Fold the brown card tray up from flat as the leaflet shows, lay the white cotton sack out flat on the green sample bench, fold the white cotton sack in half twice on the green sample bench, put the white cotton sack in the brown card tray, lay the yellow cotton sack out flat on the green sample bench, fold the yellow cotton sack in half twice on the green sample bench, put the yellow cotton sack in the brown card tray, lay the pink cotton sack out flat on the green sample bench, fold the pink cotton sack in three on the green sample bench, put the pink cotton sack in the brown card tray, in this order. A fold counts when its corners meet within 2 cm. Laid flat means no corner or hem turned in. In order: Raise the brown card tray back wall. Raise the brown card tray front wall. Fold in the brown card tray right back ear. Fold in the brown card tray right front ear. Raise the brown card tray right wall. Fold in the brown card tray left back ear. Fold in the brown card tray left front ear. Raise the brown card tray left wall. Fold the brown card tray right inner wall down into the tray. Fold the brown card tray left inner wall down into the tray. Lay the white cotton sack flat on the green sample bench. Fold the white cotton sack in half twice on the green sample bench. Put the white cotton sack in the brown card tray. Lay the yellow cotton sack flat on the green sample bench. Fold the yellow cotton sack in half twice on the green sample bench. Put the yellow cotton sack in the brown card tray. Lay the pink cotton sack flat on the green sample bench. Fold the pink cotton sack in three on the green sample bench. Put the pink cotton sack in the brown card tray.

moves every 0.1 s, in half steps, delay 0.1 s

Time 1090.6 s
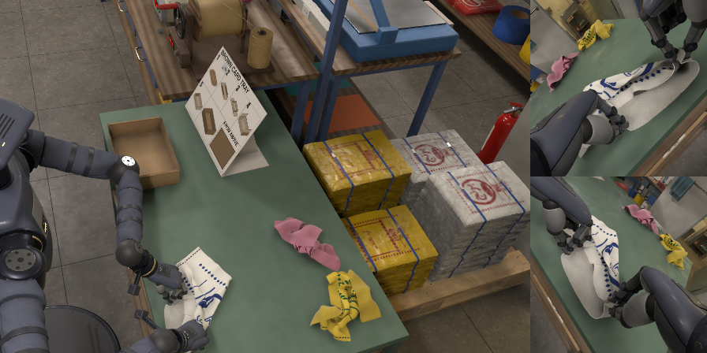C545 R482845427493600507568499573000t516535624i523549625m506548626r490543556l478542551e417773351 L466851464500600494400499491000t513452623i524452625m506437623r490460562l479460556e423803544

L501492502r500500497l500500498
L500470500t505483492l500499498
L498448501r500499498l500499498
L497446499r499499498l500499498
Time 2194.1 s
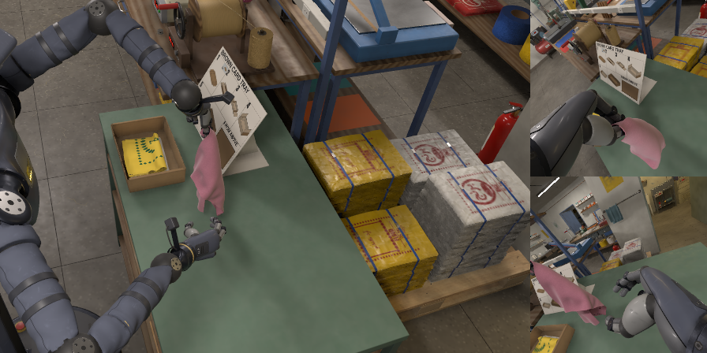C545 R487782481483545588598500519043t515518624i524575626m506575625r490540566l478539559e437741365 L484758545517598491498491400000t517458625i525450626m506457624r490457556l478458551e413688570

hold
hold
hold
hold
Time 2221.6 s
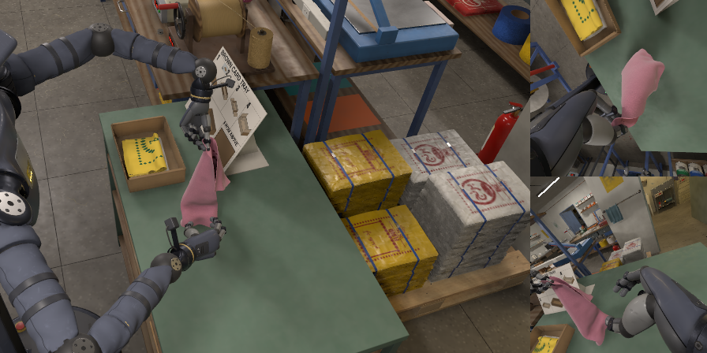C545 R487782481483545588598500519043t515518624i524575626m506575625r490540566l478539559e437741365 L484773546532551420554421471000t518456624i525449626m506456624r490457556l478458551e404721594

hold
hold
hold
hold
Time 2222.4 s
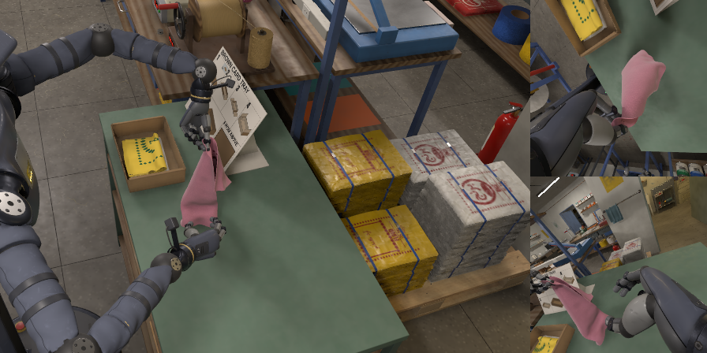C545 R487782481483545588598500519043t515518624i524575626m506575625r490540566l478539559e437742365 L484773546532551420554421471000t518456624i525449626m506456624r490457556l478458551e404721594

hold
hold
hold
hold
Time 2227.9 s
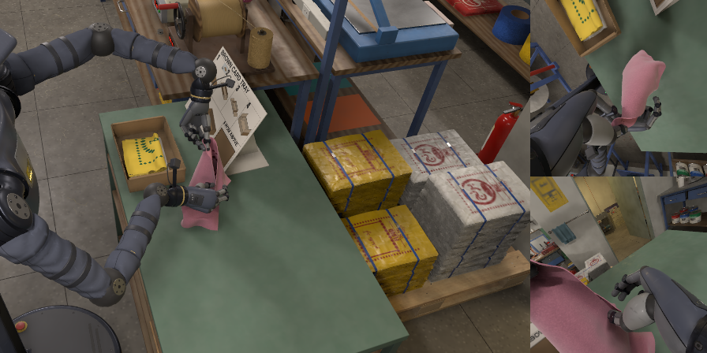C545 R495808540536547580591500459021t515529625i524565626m506565626r490540566l479539559e432791434 L484773546532551420554421471000t518456624i525449626m506456624r490457556l478458551e404720594

Rt500505500i500493500m500494500
R498500501t500505500i500493500m500494500
Rt500505499i500493499m500494499
Rt500505499i500493499m500494499
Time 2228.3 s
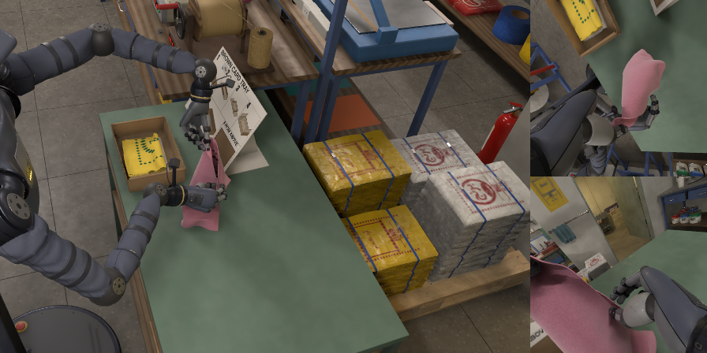C545 R494808540536547580591500459007t515535625i524556626m506558626r490540566l479539559e432791435 L484773546532551420554421471000t518456624i525449626m506456624r490457556l478458551e404720594

Rt500505500i500493499m500495500
Rm500495500
Rt500504500i500495499m500495500
Rt500507500m500494500
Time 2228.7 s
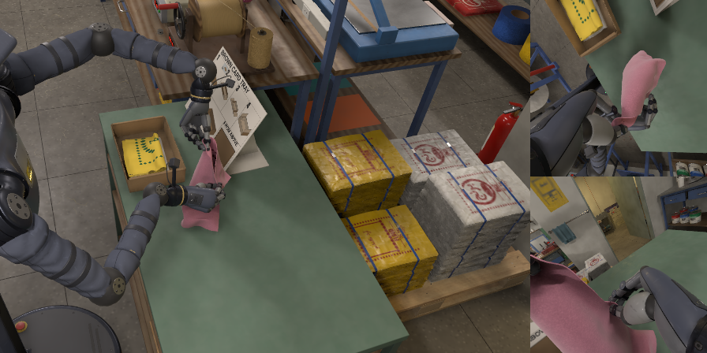C545 R494808540536547580591500459000t515538625i525551626m507552626r490540566l479539559e432791435 L484773546532551420554421471000t518456624i525449626m506456624r490457556l478458551e404720594

hold
Rt501510497i497495498m499495497
Rt501520492i496490496m498490494r500500497l500500498
Rt503528488i494486494m498486492l501500497
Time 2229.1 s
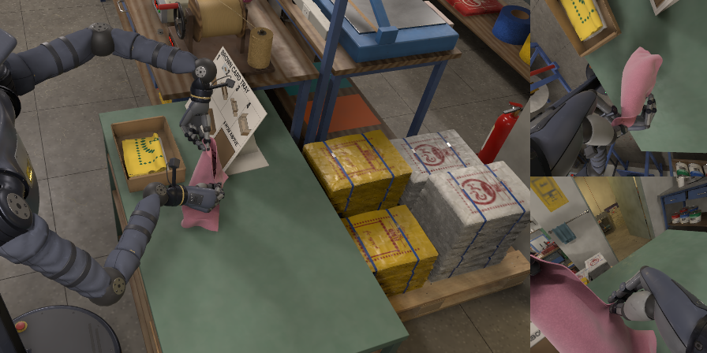C545 R494808540536547580591500459000t515539626i525550626m507551627r490540566l479539559e432791435 L484773546532551420554421471000t518456624i525449626m506456624r490457556l478458551e404720594

Rt503529488r500500497
R502496495500498500500t504528489i496486494m499487493r500500497l501501497
R505492484498494501500r500500497e517490476
R511486469496488500500i501484494r500500497l500500498
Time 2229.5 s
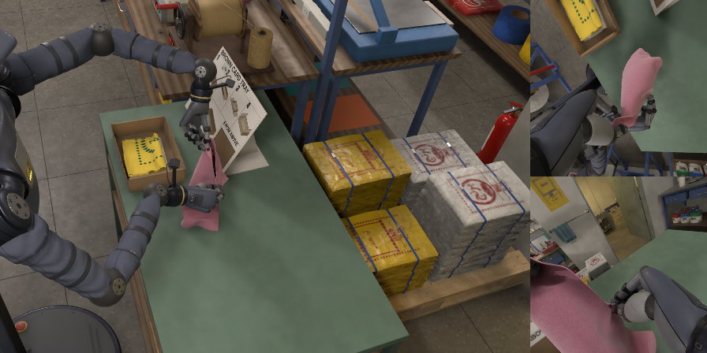C545 R494808539535548581592500460000t512540625i519551626m506549626r490540562l479540556e432791434 L484773547532551420554421471000t518456624i525449626m506456624r490457556l478458551e404720594

R516480456494480501500r500501497l500500498
R517476449492476502500l500500498
R517474449492476502500r500501498l500501498
R517474449492476502500r500501498l500501498e540454428
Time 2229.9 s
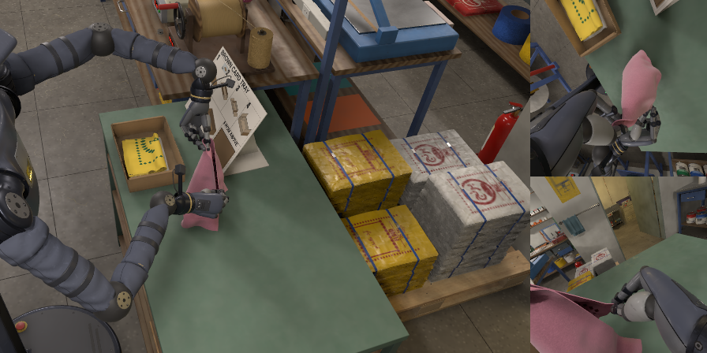C545 R497804531525551582596499472000t512539626i518551626m507548626r490541559l479540553e439787422 L484773546532551420554421471000t518456624i525449626m506456624r490457556l478458551e404720594

R518474451492476502500e541446430
R516478456495480503500r500501499l500501499e533448441
R511484465496484502500
R507490478496490502500r499501499
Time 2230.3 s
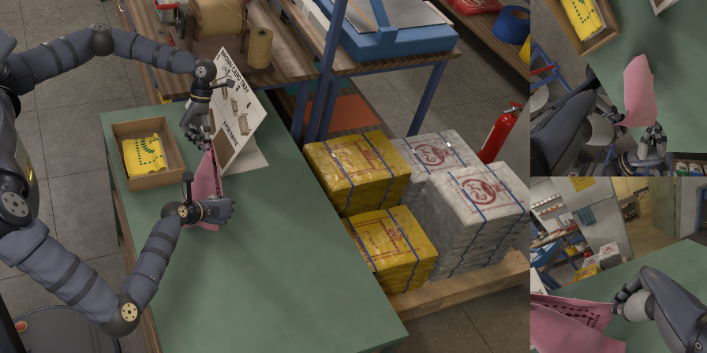C545 R500799520509556582599500489000t513539626i518551626m507548626r490542557l478541551e446776408 L484773546532551420554421471000t518456624i525449626m506456624r490457556l478458551e404720594

Rr499501499
R499500498
hold
hold
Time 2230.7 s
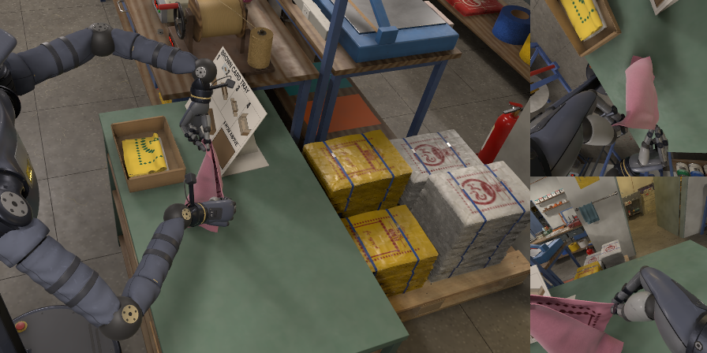C545 R500798518506557582600500492000t513539626i518551626m507548626r490543556l478542551e448773404 L484773546532551420554421471000t518456624i525449626m506456624r490457556l478458551e404720594

hold
hold
hold
hold
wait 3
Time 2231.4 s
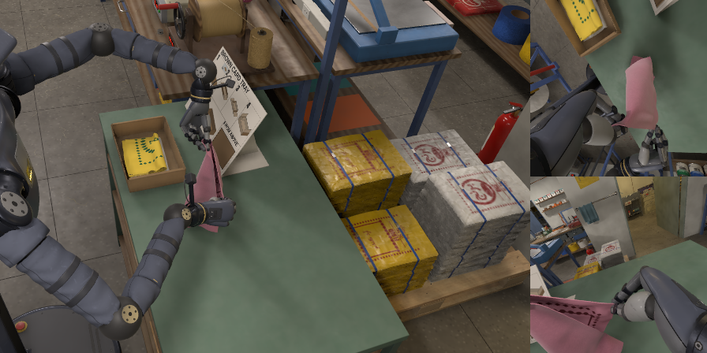C545 R500798518506557582600500492000t513539626i518551626m507548626r490543556l478542551e448773404 L484773546532551420554421471000t518456624i525449626m506456624r490457556l478458551e404720594

R500490496497496499500 L498490501510506502500
R498478492495492498500 L496480500519514502500
R497466486491490500500 L495470498528520502500
R495458482489486501500 L494464496538526503500
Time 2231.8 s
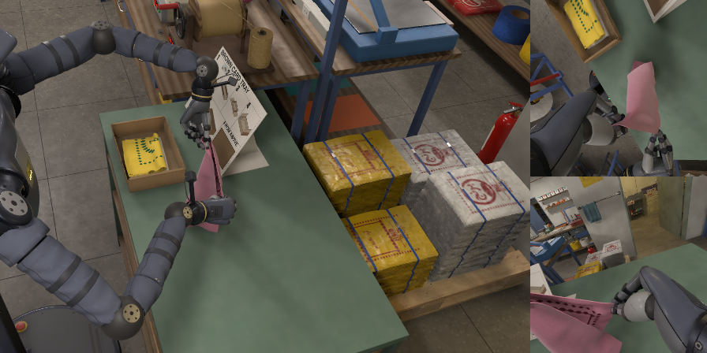C545 R500795517504560580600499496000t513539626i518551626m507548626r490543556l478542551e449771403 L483771547526558423552424460000t518456624i525449626m506456624r490457556l478458551e405718592

R495452482488486499500t505529488 L493458495540528504500
R494452483487486500500 L493460495539530502500
R492452484485486501500 L491464496537532497500
R491452482484486499500e523440484 L489466497534534492500
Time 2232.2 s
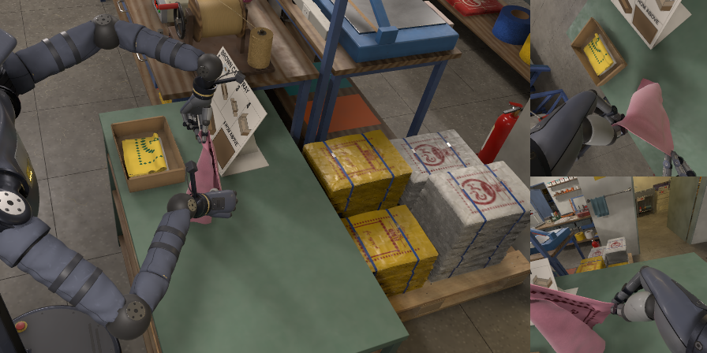C545 R499785513496567574600499506000t513539626i517551626m507548626r490543556l478542551e454761399 L481763546510579439540441430000t518457624i525449626m506456624r490457556l478458551e411708585

R486450482481486498500 L488468495530536489500
R486450480479488499500 L489470492529538485500
R484450481479488499500 L488470490527540486500
R486450480481486498500 L488472490527540486500e486464498
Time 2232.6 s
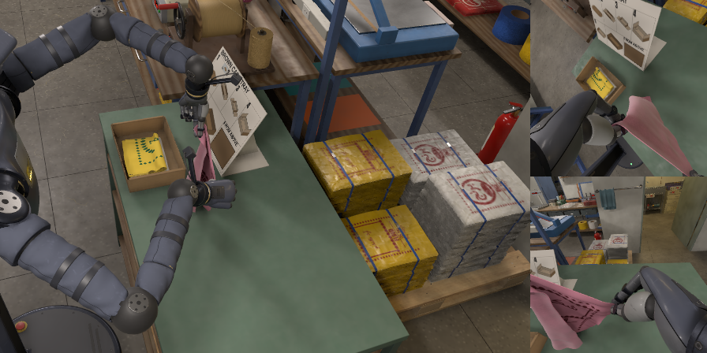C545 R496775509490577564599500515000t513538626i517551625m507548626r490543556l478542551e458749396 L478757545503590457513457411000t517457624i525449626m506456624r490457556l478458551e410700582

R486452480481486498500 L489472492527540486500e485462497
R486452480479488499500 L487472493527538486500e484464499
R482452482479488499500 L485472492524540486500
R480452483480486497500 L484474490522542486500
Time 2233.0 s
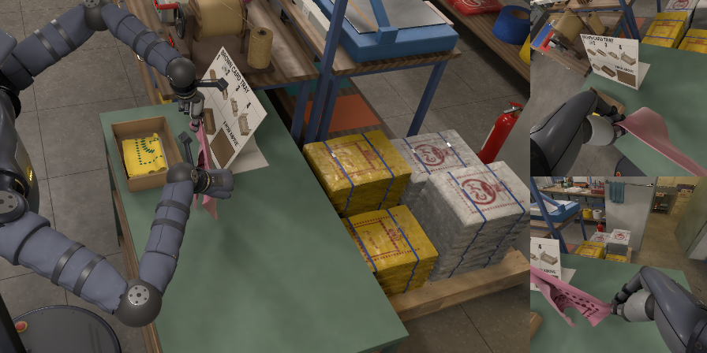C545 R493766504486584552597502523000t512538626i517551625m507548626r490543556l478542551e461739395 L476752544503596473485474405000t517457624i525449626m506456624r490457556l478458551e407692582

R477454482479486495500 L478476489516544492500
R477456481481488494500 L472478485509546495500
R473460482481488494500 L469478484505548497500
R470460481481486494500 L469478484504550498500e464490527
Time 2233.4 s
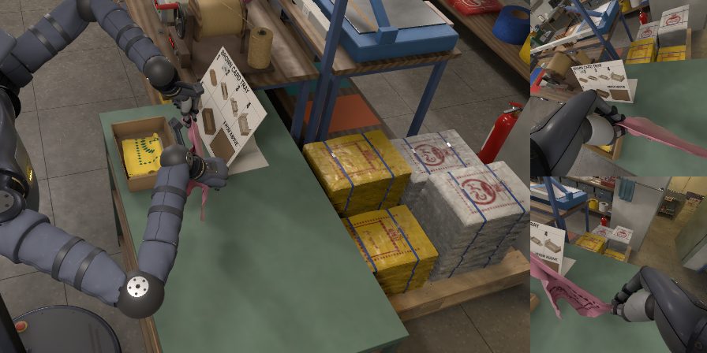C545 R487755499485592536594503533000t512538626i517551625m507548626r490543556l478542551e462731395 L471746542502599485449488415000t517457624i525449626m506456624r490457556l478458551e402688585

R470460481481486494500 L469478484502550499500e462490526
R471460479481486494500 L469480484502550499500
R471460479479486495500e503460505 L469480484504550498500e479502515
R470460481479486495500e502458508 L469478484504550498500e468504525
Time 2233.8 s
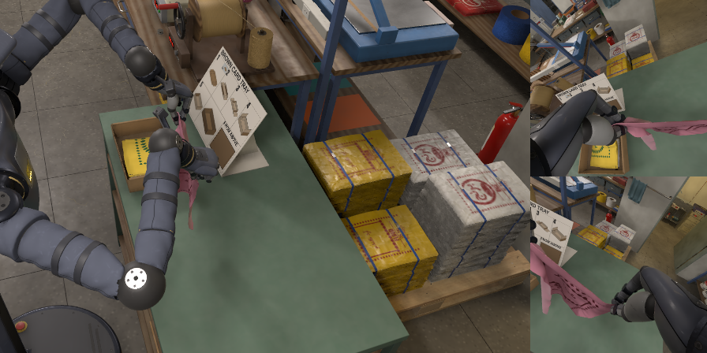C545 R481747494487597521591503542000t512538626i517551625m507548626r490543556l478542551e463724396 L464742538498599487421491440000t517457624i525450626m506456624r490457556l478458551e394686591

R470460481481486494500 L469478484502550499500e466506526
R472462481481488494500 L469480484502548499500
R477468485484490495500 L474484489502538499500
R483478489489492497500 L482490491503528501500
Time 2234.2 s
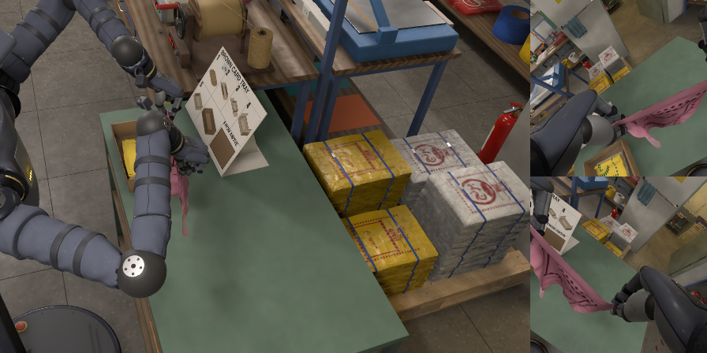C545 R475739490490599506587506550000t512538626i517551625m507548626r490543556l478542551e463716397 L457737535496600491404493472000t517457624i525449626m506455624r490457556l478458551e388687597

R492488493495496498500 L493494495501516502500
hold
hold
hold
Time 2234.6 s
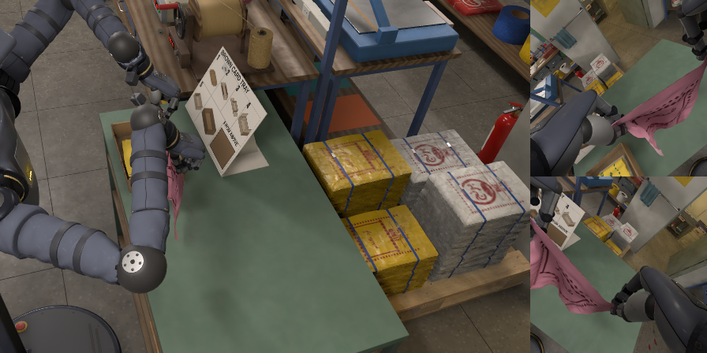C545 R473737488491600502585507552000t512537626i517550625m507548626r490543556l478542551e463713398 L456736534494600493402493481000t517457624i525449626m506455624r490457556l478458551e386688598

hold
hold
hold
hold
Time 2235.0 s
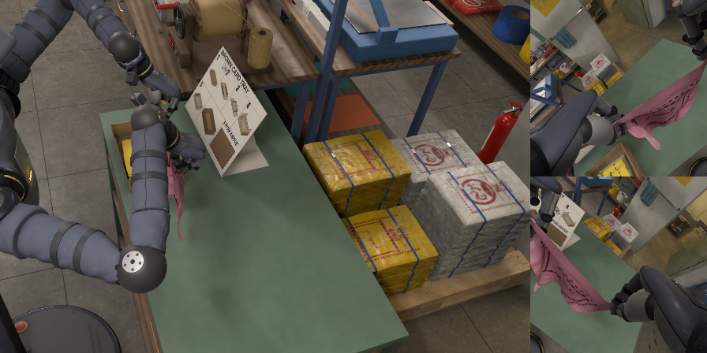C545 R473737488491600502585507552000t512537626i517550625m507548626r490543556l478542551e464713398 L456736534494600492402493481000t517457624i525449626m506455624r490457556l478458551e386688598

hold
hold
hold
hold
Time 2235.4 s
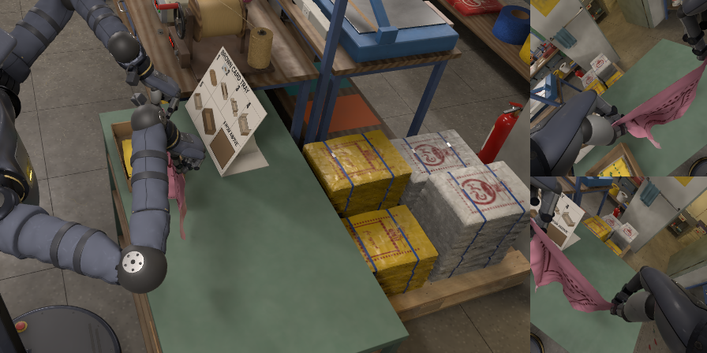C545 R473737488491600502585507552000t512537626i517550625m507548626r490543556l478542551e464713398 L456736534494600492402493481000t517457624i525449626m506455624r490457556l478458551e386688598

hold
hold
hold
hold
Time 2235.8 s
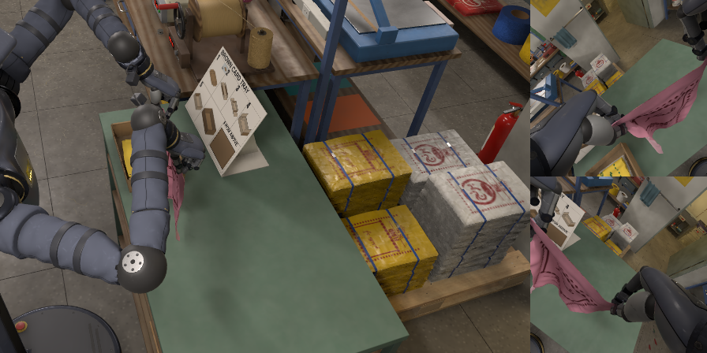C545 R473737488491600502585507552000t512537626i517550625m507548626r490543556l478542551e464713398 L456736534494600492402493481000t517457624i525449626m506455624r490457556l478458551e386688598

hold
hold
hold
hold
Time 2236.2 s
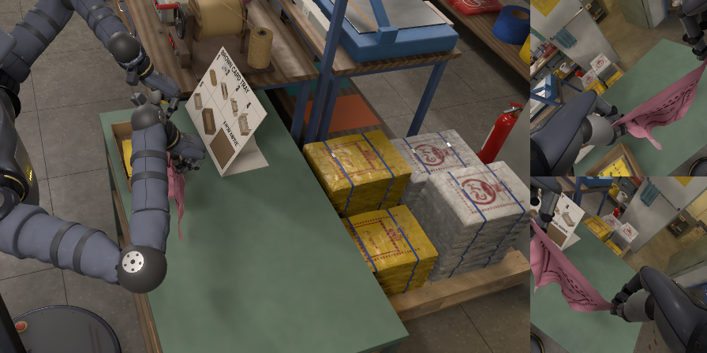C545 R473737488491600502585507552000t512537626i517550625m507548626r490543556l478542551e464713398 L456736534494600493402493481000t517457624i525449626m506455624r490457556l478458551e386688598

hold
hold
hold
hold
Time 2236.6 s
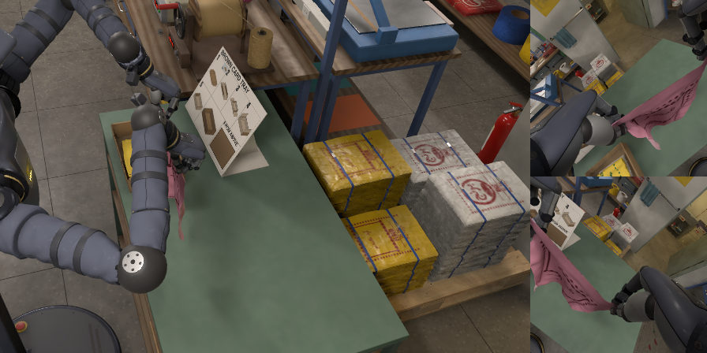C545 R473737488491600502585507552000t512537626i517550625m507548626r490543556l478542551e464713398 L456736534494600493402493481000t517457624i525449626m506455624r490457556l478458551e386688598

hold
hold
hold
hold
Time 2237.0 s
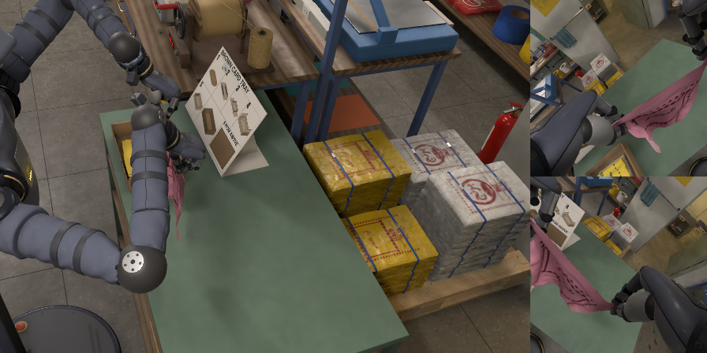C545 R473737488491600502585507552000t512537626i517550625m507548626r490543556l478542551e464713398 L456736534494600493402493481000t517457624i525449626m506455624r490457556l478458551e386688598

hold
hold
hold
hold
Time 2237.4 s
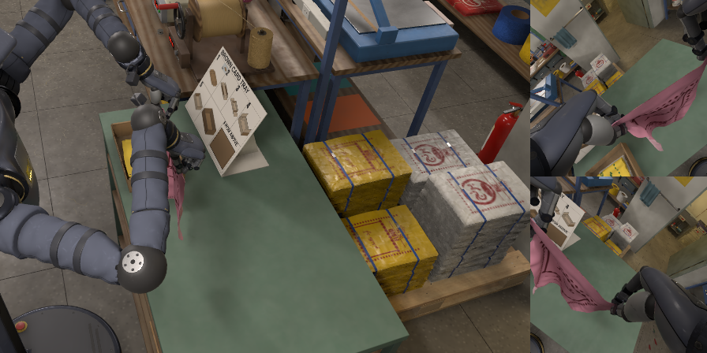C545 R473737488491600502585507552000t512537626i517550625m507548626r490543556l478542551e464713398 L456736534494600493402493481000t517457624i525449626m506455624r490457556l478458551e386688598

hold
hold
hold
R493496495498500501500 L492496497
R484492490497500504500 L483492493499500503500
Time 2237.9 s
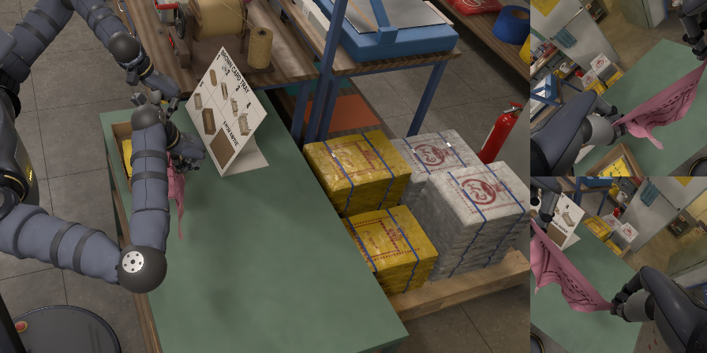C545 R473737488491600502585507552000t512537626i517550625m507548626r490543556l478542551e464713398 L456736534494600493402493481000t517457624i525449626m506455624r490457556l478458551e386688598

R471486483496500506500 L469486487496500506500
R458482474497500511500 L456482480496500509500
R448478468496500513500 L444476474495500512500
R442474465494498514500 L436474472494500514500e484478495
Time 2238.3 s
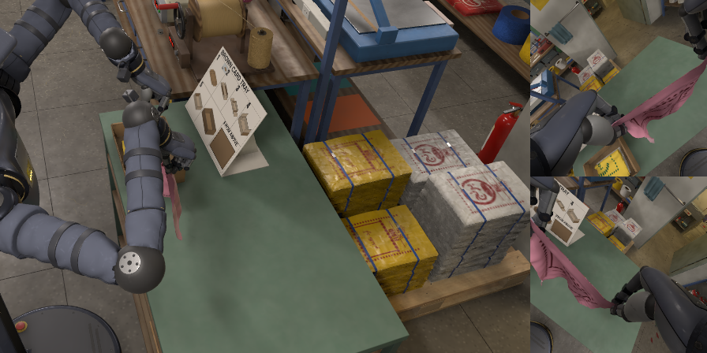C545 R466733484485599500585513551000t512537626i517550625m507548626r490543556l478542551e463712397 L448733531489599490403487481000t517457624i525449626m506455624r490457556l478458551e384687598

R439472464492500515500 L434472471493500517500e482476496
R436472467493500517500 L434472471493500517500e484480495
R435472470493500517500e489470492 L434472473493500517500
R436474472493498517500e483458484 L434474475495500516500
